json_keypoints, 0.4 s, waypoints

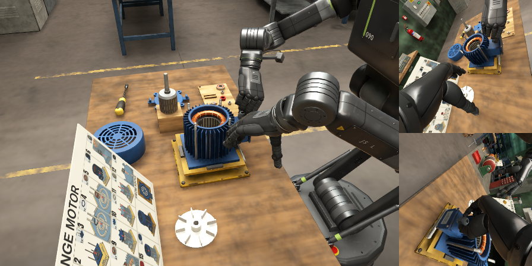R 486 36 163, 34 2 -94, -5 100 0, 10, tips 16 29 124, 15 64 125, 7 44 66, -10 42 59, -22 41 53. L 533 269 232, 0 0 -100, -59 81 0, 96, tips 15 11 124, 21 -102 126, 4 -105 125, -12 -105 121, -28 -103 103. Base. Camera 746 740 702, -13 -76 -64, -98 18 -1
{"right": {"points": [445.4, 34.2, 275.6, 486.9, 21.0, 162.8, 485.3, 51.1, 162.7], "thumb": [15.6, 29.0, 123.9], "index": [15.4, 64.4, 125.3], "middle": [6.7, 43.7, 65.8], "ring": [-9.7, 41.9, 58.6], "little": [-21.9, 40.6, 53.2]}, "left": {"points": [533.0, 269.6, 351.7, 498.8, 315.9, 231.5, 567.3, 222.3, 231.9], "thumb": [15.2, 10.6, 123.6], "index": [20.8, -101.8, 125.5], "middle": [4.3, -104.6, 125.5], "ring": [-12.4, -104.7, 121.4], "little": [-27.8, -103.1, 102.9]}, "base": [0.0, 0.0, 0.000]}

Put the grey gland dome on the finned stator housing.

{"right": {"points": [445.8, 34.7, 274.0, 487.1, 26.6, 161.2, 486.0, 46.6, 161.1], "thumb": [16.0, 32.8, 123.1], "index": [15.4, 60.0, 124.2], "middle": [6.7, 44.4, 65.2], "ring": [-9.8, 41.6, 58.2], "little": [-21.6, 40.6, 53.2]}, "left": {"points": [533.0, 269.4, 351.7, 498.8, 315.8, 231.6, 567.3, 222.2, 231.9], "thumb": [15.3, 10.5, 123.6], "index": [20.9, -103.8, 125.3], "ring": [-12.5, -105.3, 121.5], "little": [-28.2, -102.5, 102.7]}, "base": [0.0, 0.1, 0.000]}
